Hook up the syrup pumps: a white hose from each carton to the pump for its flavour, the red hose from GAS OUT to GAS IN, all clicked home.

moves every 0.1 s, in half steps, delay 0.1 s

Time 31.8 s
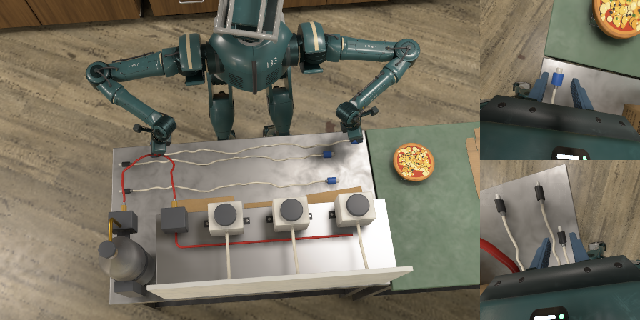C569 R409934425463593497494500600037e370878473 L605933439537593502508500400044e637875491

R500506500 L498506501
R501514502 L498516501
R502528503 L496532500
R500542504 L497544499e497500488
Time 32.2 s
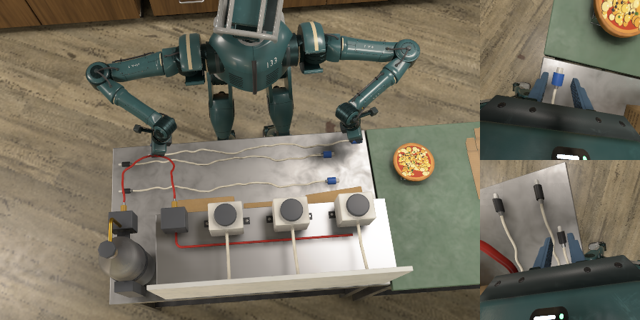C569 R409937426463593497494500600029e370878473 L604937439537593502508499400044e637875491

R499548506 L498550501
R500544504500498500500 L500550500
R502536503 L498542501
R503528501 L497530502
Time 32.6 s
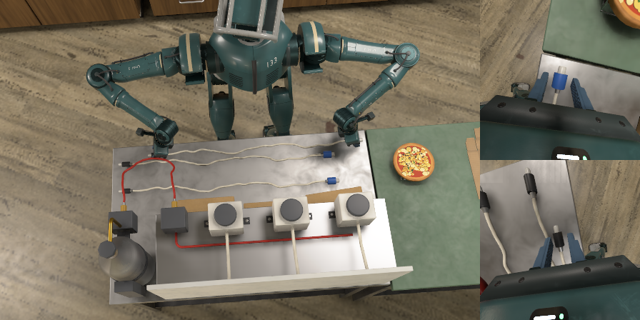C569 R409946426463593497493500600029e370879472 L604947439538593503508500400044e637876488

R501518502 L497516502
R500510500 L500508500
hold
hold
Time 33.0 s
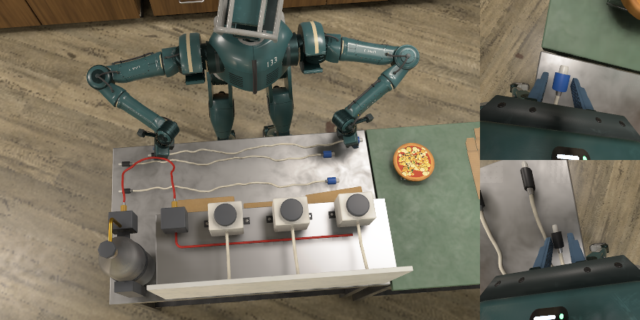C569 R409947427462593496493501600029e370879472 L604949440537593502508499400044e637876487

R500510500502500499471 L500500500500500500460
L500500500500500500460
L499500498500500500460
R500500500 L501500497500500500464
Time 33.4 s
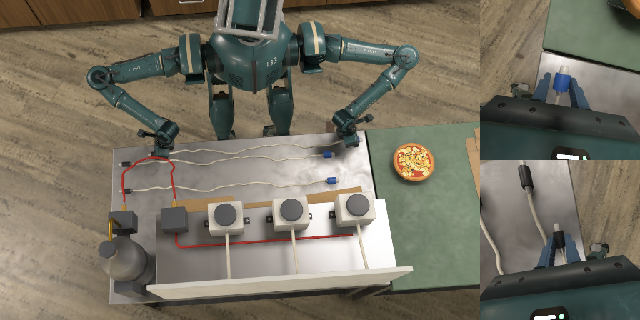C569 R409948426463593497493501600018e371880471 L604949440537593503508500400027e637877488

hold
hold
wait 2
R503496501 L498494501500502500500
R509490499500498500500 L496484500500504500500
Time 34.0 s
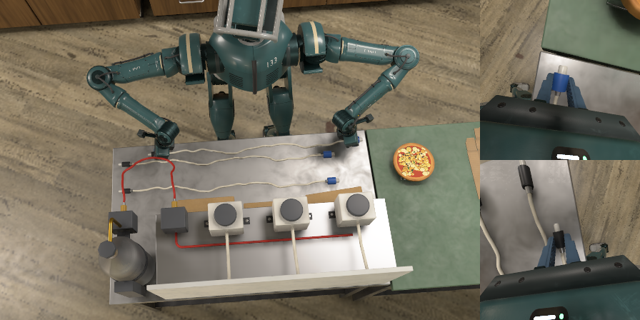C569 R409948427463593497493501600018e371879471 L604949440537593502507500400026e637877488

R520478497500494500500 L492466498498510501500
R527468495500490500500 L488450496497516502500
R539456488499486498500 L482432494497522502500
R551448480499482498500e511488453 L478420490496526505500
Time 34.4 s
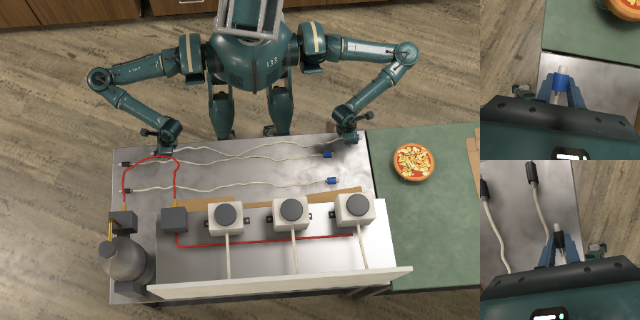C569 R415942425464593494487501599018e371879468 L601939439536593496496498400026e637875490

R558442476499476498500e519482444 L473414486496532505500e501490509
R562438476499474498500 L468414482496536505500e499480503
R565438476501470497500 L464416480494538506500
R567438475498468497500 L460416477493538504500
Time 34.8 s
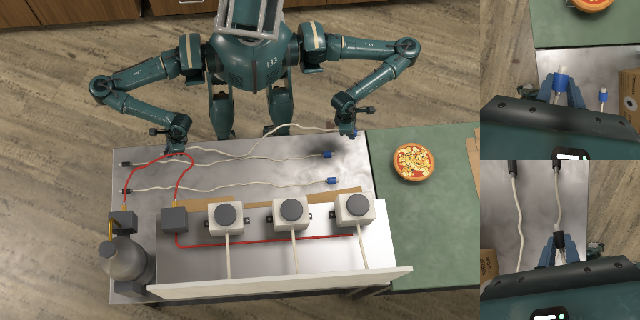C569 R428929421467593486468502595018e376875456 L595920436531594484472493404026e637871491

R565440476498468497500 L456430478494536506500
R560444479498468497500 L450442479494536506500
R553448484499466498500 L440454478494536506500
R545452486499466498500 L427464477496536505500
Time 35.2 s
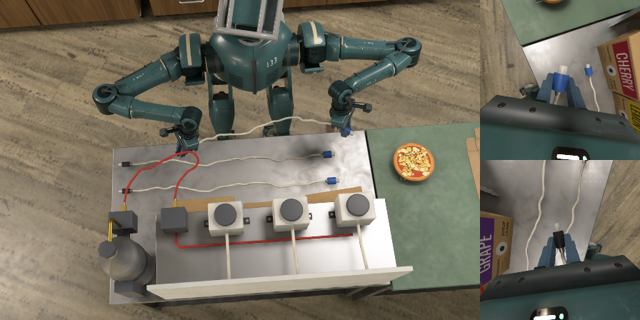C569 R440917417473594478447505584018e382870446 L584908431522594473448488415026e636866486

R539452483498468497500e517470482 L413478474496534505500e476456438
R534450479498468497500 L402490471494534506500e465454428
R529452478498468497500 L394500469494532506500e459460417
R523454476498468497500 L390508467494532506500e450468411
